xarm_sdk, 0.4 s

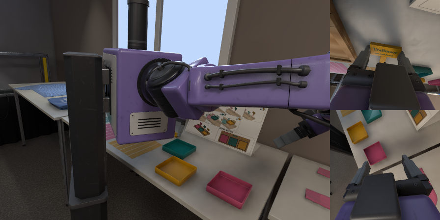R 470 -278 246, -11 63 -77, 99 17 0, 94. L 384 325 17, -31 -14 -94, 42 -91 0, 79. Base. Camera -112 -601 473, 40 87 -29, 92 -40 8
right.set_servo_cartesian([470.3, -278.2, 246.1, -180.0, -39.9, 99.8])
right.set_gripper_position(850)
left.set_servo_cartesian([383.7, 324.8, 17.1, -180.0, 19.8, 25.2])
left.set_gripper_position(712)
base.move(0.0, 0.0, 0.0)

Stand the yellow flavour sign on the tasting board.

right.set_servo_cartesian([470.3, -278.1, 246.1, -180.0, -40.0, 99.8])
left.set_servo_cartesian([384.7, 324.2, 42.4, -180.0, 19.8, 25.1])
left.set_gripper_position(633)
